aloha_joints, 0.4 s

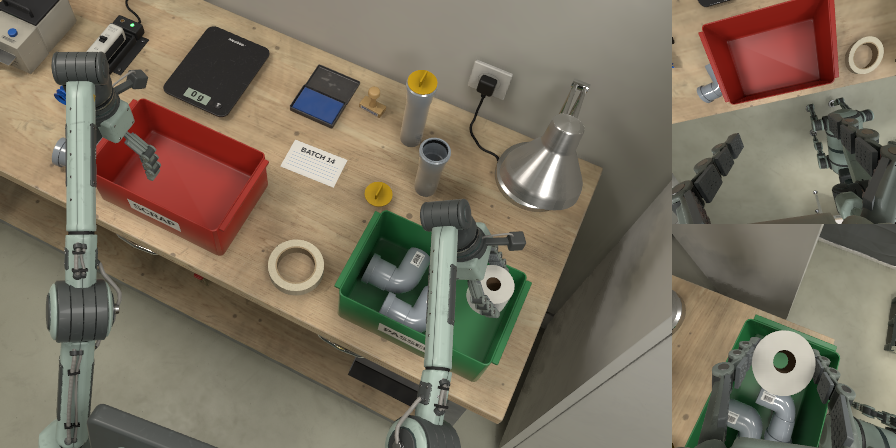R joints 132 12 -133 45 -71 104 -85, 681 -282 183, 9 -50 -86, -99 -17 0, 70. L joints 147 2 137 36 23 115 151, 550 376 301, 0 0 -100, 0 -100 0, 116. Torso joints 243. Camera 120 -221 1376, 41 18 -89, 45 -89 2
[2.558, 0.032, 2.384, 0.633, 0.408, 2.009, 2.643, 1.00, 2.299, 0.205, -2.315, 0.787, -1.244, 1.822, -1.477, 0.61, 0.243]

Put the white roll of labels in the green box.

[2.559, 0.033, 2.383, 0.634, 0.408, 2.008, 2.643, 1.00, 2.281, 0.265, -2.311, 0.945, -1.260, 1.749, -1.366, 0.52, 0.243]
